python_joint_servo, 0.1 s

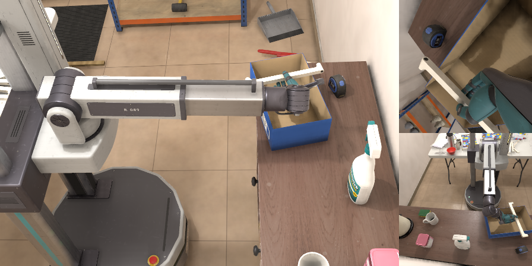R joints 0 87 204 51 -93 72, 718 201 123, -23 97 -4, 16 0 -99, 20, tips 15 30 122, 21 65 123, 4 65 123, -13 65 119, -28 65 108. Torso joints 577. Camera 582 -917 1278, -10 61 -79, 99 5 -9
arm.servo_j([-0.004, 1.514, 0.204, 0.889, -1.622, 1.253])
arm.gripper.move(0.020)
arm.move_thumb(0.015, 0.030, 0.122)
arm.move_index(0.021, 0.065, 0.123)
arm.move_middle(0.004, 0.065, 0.123)
arm.move_ring(-0.013, 0.065, 0.119)
arm.move_little(-0.028, 0.065, 0.108)
torso.move(0.577)

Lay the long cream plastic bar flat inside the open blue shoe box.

arm.gripper.move(0.011)
arm.move_thumb(0.015, 0.034, 0.122)
arm.move_index(0.021, 0.059, 0.122)
arm.move_middle(0.004, 0.060, 0.123)
arm.move_ring(-0.013, 0.060, 0.119)
arm.move_little(-0.027, 0.062, 0.108)
